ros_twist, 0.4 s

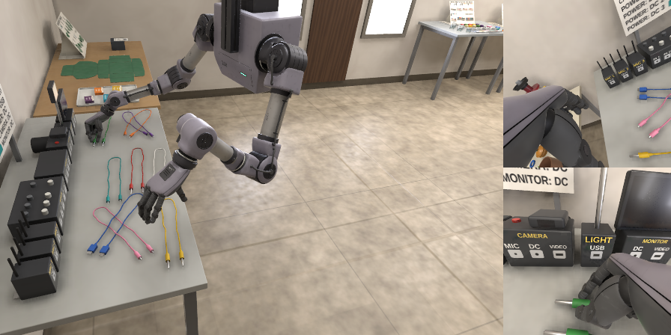R 494 -560 14, 26 43 -86, 79 -60 -6, 3, tips 15 31 125, 21 56 127, 5 43 74, -11 40 66, -27 37 59. L 522 321 262, 0 0 -100, -100 0 0, 96, tips 15 12 123, 26 -105 124, 5 -106 125, -16 -106 122, -40 -102 103. Base. Camera 786 1009 897, -52 -64 -57, -80 59 6

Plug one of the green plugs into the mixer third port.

right_twist: {linear: {x: 0.001, y: 0.000, z: 0.002}, angular: {x: 0.00, y: 0.00, z: 0.00}}
right_gripper: {position: 0.000}
right_thumb: {thumb_x: 0.010, thumb_y: 0.065, thumb_z: -0.035}
right_index: {index_x: -0.004, index_y: -0.067, index_z: -0.043}
right_middle: {middle_x: 0.000, middle_y: 0.000, middle_z: -0.012}
right_ring: {ring_x: 0.000, ring_y: -0.002, ring_z: -0.011}
right_little: {little_x: 0.000, little_y: 0.002, little_z: -0.008}
left_twist: {linear: {x: 0.000, y: 0.000, z: 0.000}, angular: {x: 0.00, y: 0.00, z: 0.00}}
left_gripper: {position: 0.096}
left_thumb: {thumb_x: 0.000, thumb_y: 0.000, thumb_z: 0.000}
left_index: {index_x: 0.000, index_y: 0.000, index_z: 0.000}
left_middle: {middle_x: 0.000, middle_y: 0.000, middle_z: 0.000}
left_ring: {ring_x: 0.000, ring_y: 0.000, ring_z: 0.000}
left_little: {little_x: 0.000, little_y: 0.000, little_z: 0.000}
cmd_vel: {linear: {x: 0.000, y: 0.000}, angular: {z: 0.000}}
